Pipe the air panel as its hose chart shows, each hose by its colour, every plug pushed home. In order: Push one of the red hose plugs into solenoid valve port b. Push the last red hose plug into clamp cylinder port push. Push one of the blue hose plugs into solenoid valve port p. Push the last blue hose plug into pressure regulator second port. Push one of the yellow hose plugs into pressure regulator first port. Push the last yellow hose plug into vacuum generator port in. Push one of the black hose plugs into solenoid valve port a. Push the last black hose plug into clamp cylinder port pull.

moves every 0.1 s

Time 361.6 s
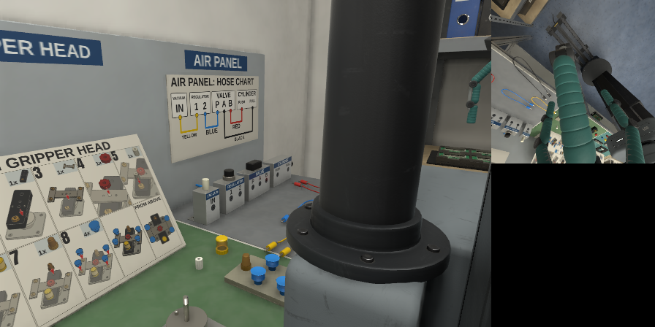C515 R639522408500600500583500444128e609434359

hold
B501500502
B505500507
B510500514
B516500522
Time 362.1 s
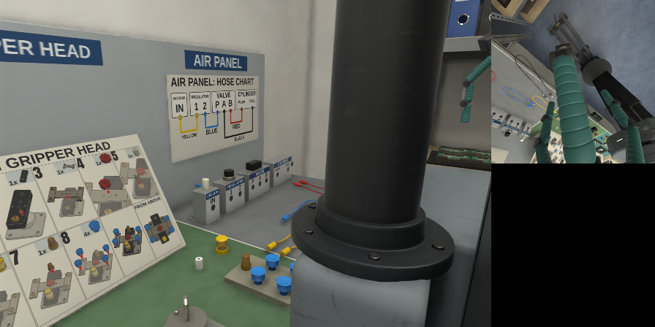C515 R637522412500600500584500446128e608434362

B522499530
B527499537
B532498543
B538496549
B543495555
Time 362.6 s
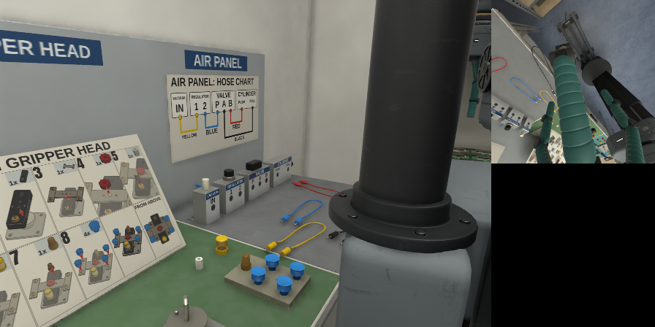C515 R626522436500600500592500460128e605434380

B548492560
B552489565
B556485570
B559481574
B562477577
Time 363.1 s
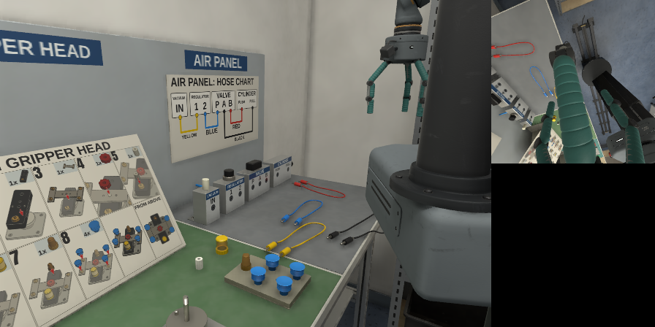C515 R606522470500600500599500485128e600434410

B563472579
B564467581
B563463582
B561458582
B558455582
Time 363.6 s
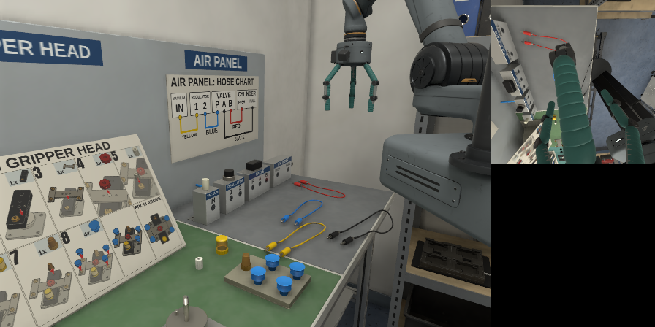C515 R585522498500600500599500512128e594434441

B554452582
B550450581
B545450579
B539450575
B534451572
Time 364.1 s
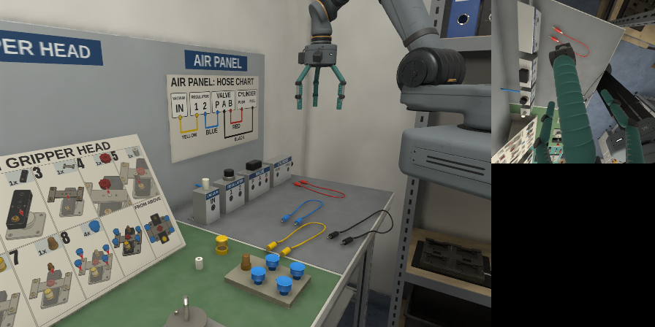C515 R563522515500600500590500543128e590434463

B529452568
B524455564
B520459558
B516463553
B512468547
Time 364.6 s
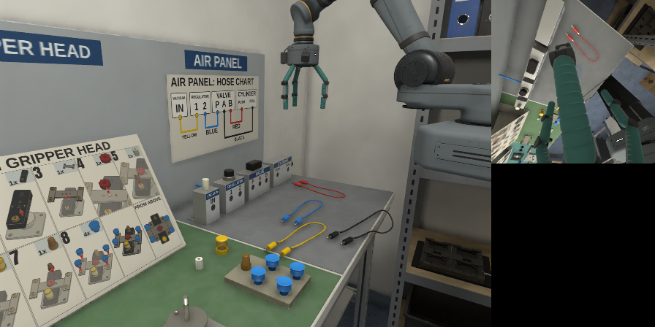C515 R550522517500600500578500562128e587434473

B509472540
B506477533
B505482527
B503489520
B501495512
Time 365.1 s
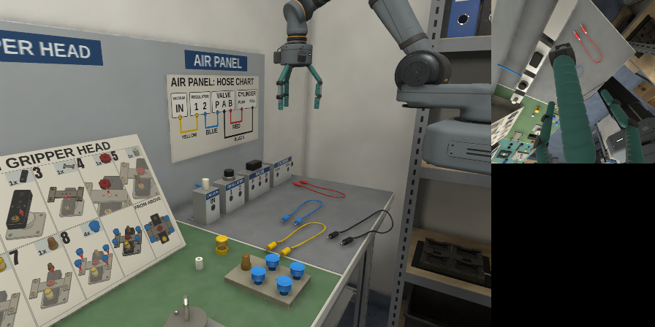C515 R545522515500600500571500570128e586434475

hold
hold
hold
hold
hold
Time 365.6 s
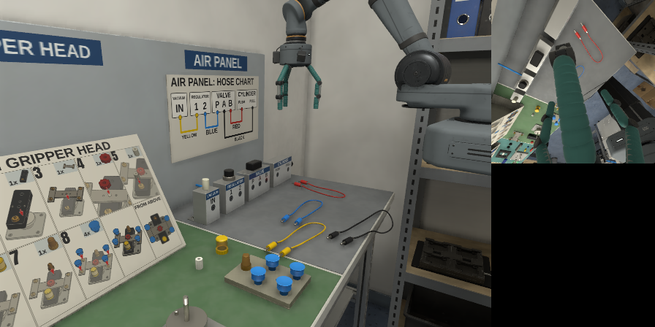C515 R544522514500600500571500570128e586434475

hold
R502508503500502500460
R504517507500505500460
R507529512500511500460
R510539516500517500460
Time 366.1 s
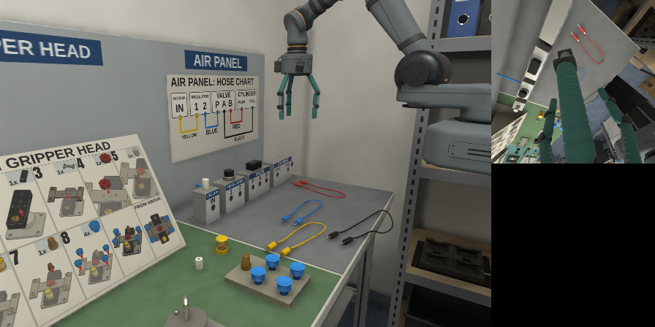C515 R547531518500600500579500561109e585435477

R512545518500522500460
R512547519500526500460
R512547519501528501460
R512547519501528501460
R513546518501528500460
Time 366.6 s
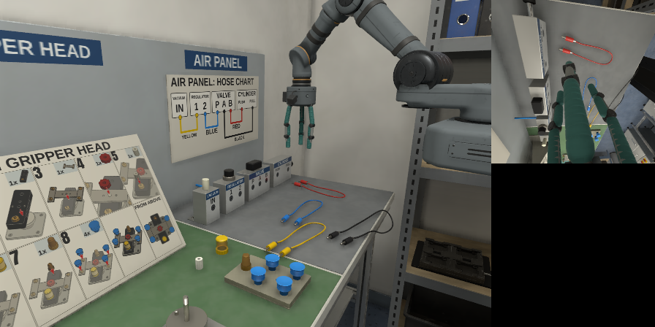C515 R553557527500600499599500517064e581445490

R514546518501527500464
R513545518501524501500
R512542518501520501500
R509533515501514500500
R506522510501508500500
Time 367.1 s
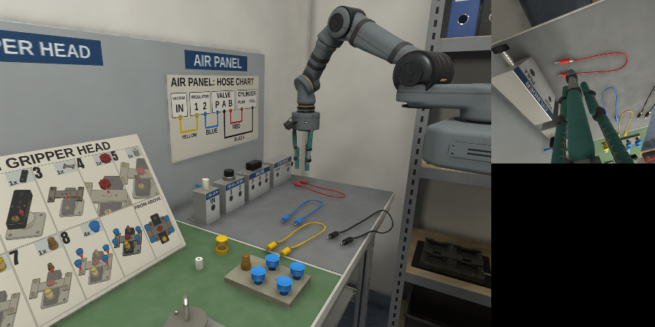C515 R560578536500600499598499481033e580459502

R502510505
R501503501
hold
hold
R494511495500501500500
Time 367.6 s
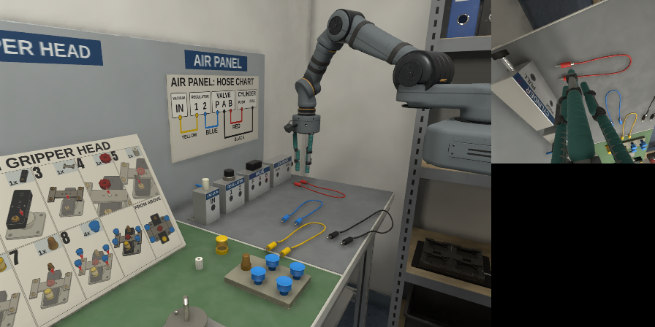C515 R560580536500600500598500480033e580461503

R489523491
R488528491
R492526495
R497521498
R500515500
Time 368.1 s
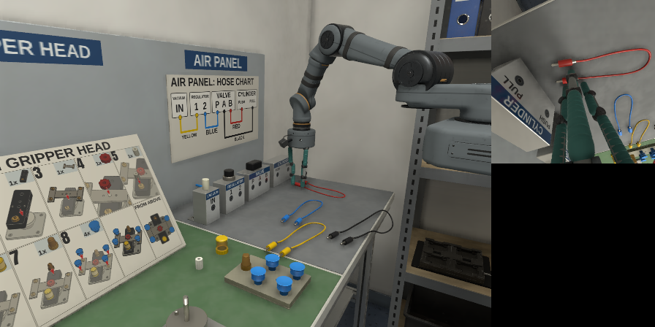C515 R556592533500600500598500479033e574470505

R500508500
R500503501501500500467
hold
hold
hold
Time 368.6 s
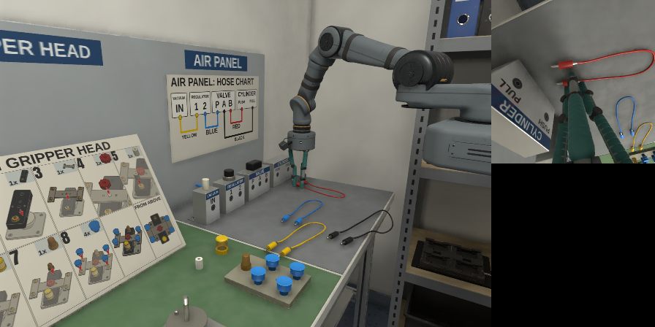C515 R556594533500600501598500479020e574472505

hold
hold
hold
hold
R500498500
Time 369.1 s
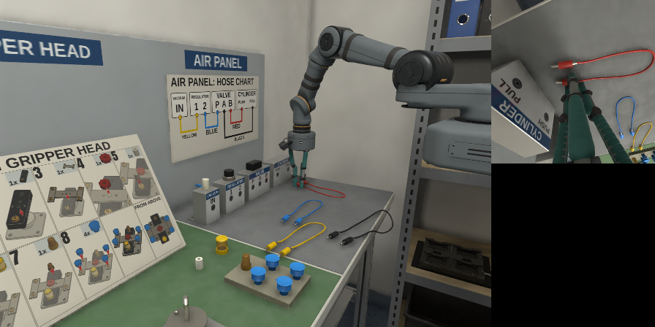C515 R556594533500600501598500479017e574472505

R500491500
R500481499500499500500
R496470492499494500500
R490465483499488500500
R481474470500483500500
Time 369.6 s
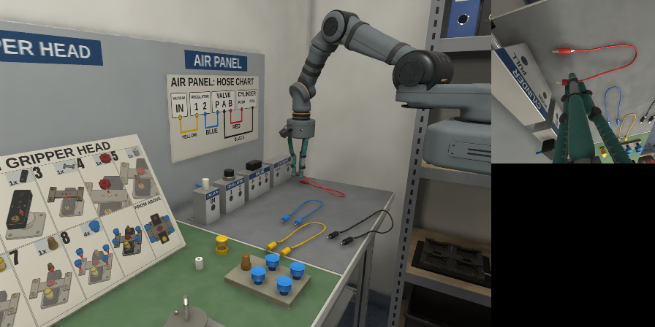C515 R554583530500600500599500488017e575462500

R473488459500480500500
R468502457500480499500
R469510463499483499500
R475513476499490500500
R483512487499496501500
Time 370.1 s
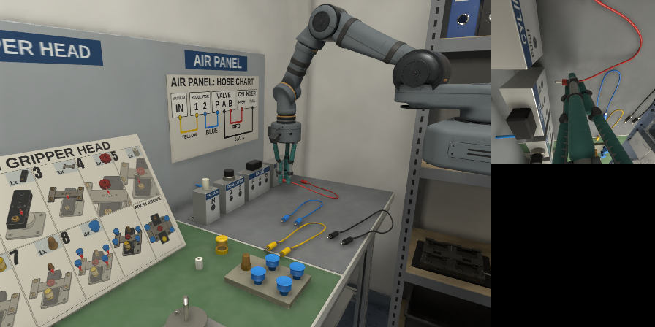C515 R538584511501600500598499519017e563461488

R491507495
hold
hold
hold
hold
hold
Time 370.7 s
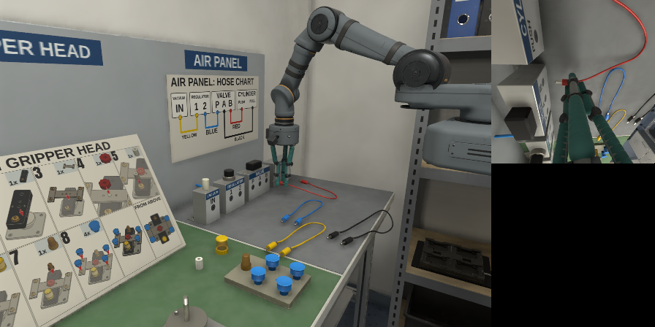C515 R536585510500600500598500519017e562463487

R494500505500497500500
R488499509501495500500
R487500509
R489500507
R490500506
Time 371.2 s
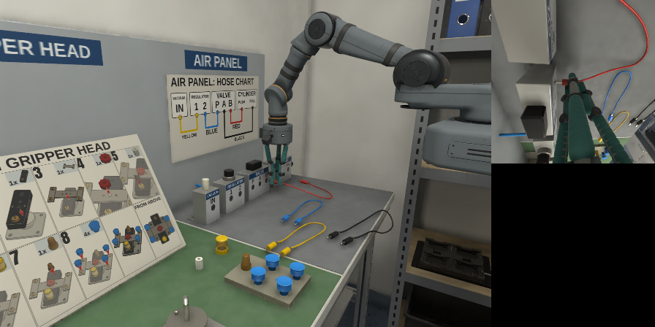C515 R531585514500600500597500523017e560466488

R489500507
R486499509
R484500510
R486500509
R490500507
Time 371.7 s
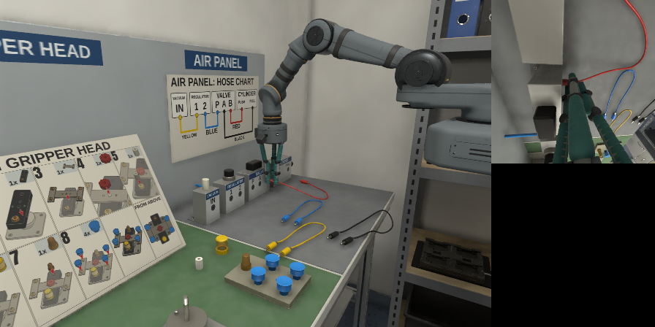C515 R528585516502600499597498523017e558470489

R496500502
R502500498
R503499497
R503499497
hold
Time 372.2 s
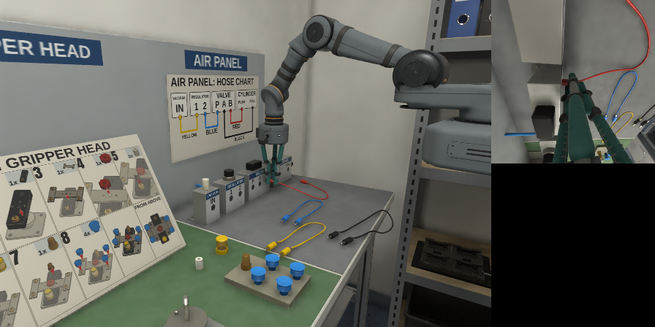C515 R528585516499600501597500523017e559468489

hold
R503499497499500499515
R503499497499500499512
hold
hold
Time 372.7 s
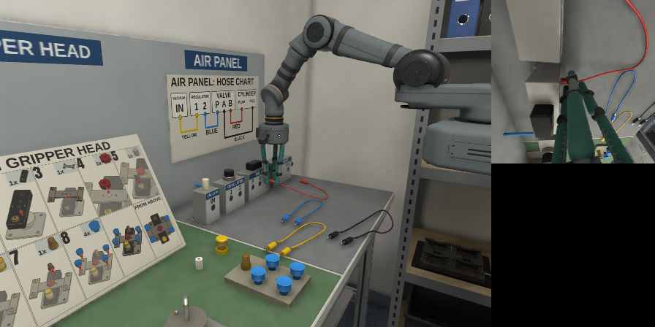C515 R529585515500600500597500523029e559468488

hold
hold
R501495500500500500503
R503487499
R513481500500501500500
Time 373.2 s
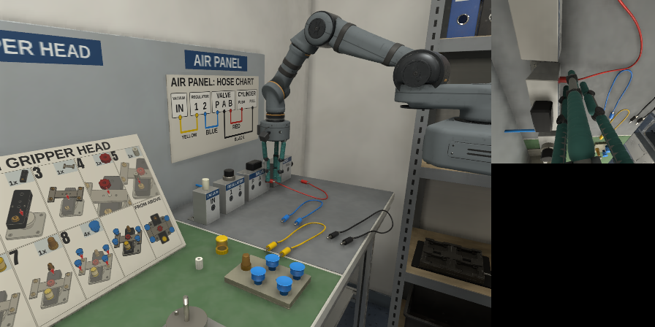C515 R530582515500600500597500523029e560465488

R529480502500504500500
R540486511500510500500
R544495523499517500500
R543503533499522500500
R539506539499525499500
